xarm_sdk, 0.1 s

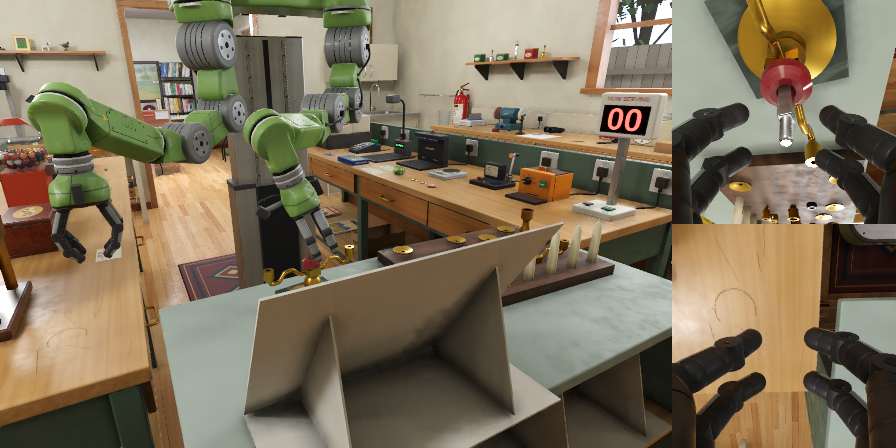R 372 -509 1030, 0 0 -100, 0 100 0, 29, tips 18 -23 147, 18 22 147, -18 22 147, -18 -22 147. L 488 -92 994, 8 35 -93, -98 22 -1, 49, tips 18 32 147, 18 -33 147, -18 -32 147, -18 32 146. Base. Camera 1216 -419 1321, -84 42 -33, 45 89 -2
right.set_servo_cartesian([372.0, -509.2, 1029.5, 179.9, -0.1, -180.0])
right.set_gripper_position(197)
right.move_thumb(18.4, -22.8, 146.7)
right.move_index(18.4, 22.5, 146.6)
right.move_middle(-18.4, 22.5, 146.6)
right.move_ring(-18.4, -22.4, 146.6)
left.set_servo_cartesian([487.7, -92.1, 993.6, -179.7, 21.4, -102.4])
left.set_gripper_position(333)
left.move_thumb(18.2, 32.4, 146.8)
left.move_index(18.4, -32.9, 146.6)
left.move_middle(-18.4, -32.5, 146.5)
left.move_ring(-18.4, 32.4, 146.2)
base.move(0.0, 0.0, 0.0)

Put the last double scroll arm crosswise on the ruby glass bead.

right.set_servo_cartesian([371.8, -508.7, 1029.8, 180.0, -0.2, -180.0])
right.set_gripper_position(200)
right.move_thumb(18.4, -23.2, 146.1)
right.move_index(18.4, 22.6, 146.6)
right.move_middle(-18.4, 22.6, 146.6)
right.move_ring(-18.4, -22.6, 146.6)
left.set_servo_cartesian([498.6, -48.1, 1006.6, -180.0, 20.0, -107.9])
left.set_gripper_position(270)
left.move_thumb(18.2, 27.4, 146.8)
left.move_index(18.4, -27.4, 146.6)
left.move_middle(-18.4, -27.4, 146.5)
left.move_ring(-18.4, 29.0, 146.2)
base.move(0.1, 0.0, 0.0)
